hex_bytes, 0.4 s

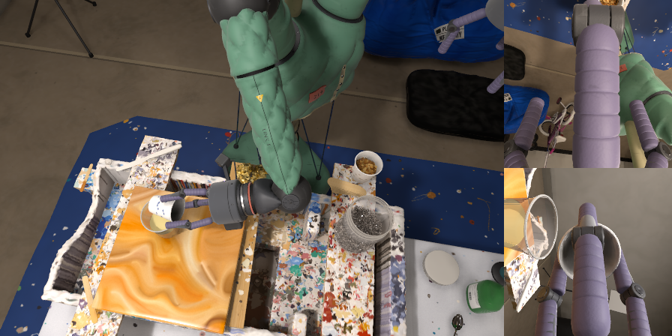R -156 675 245, -97 26 -5, -19 -82 -54, 48. L 374 435 415, 0 100 0, -82 0 -57, 102. Camera 1075, 1 89 45, 100 -1 0

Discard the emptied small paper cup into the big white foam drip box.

9017895FFB50894C468D77FC7FC7FE800800800000
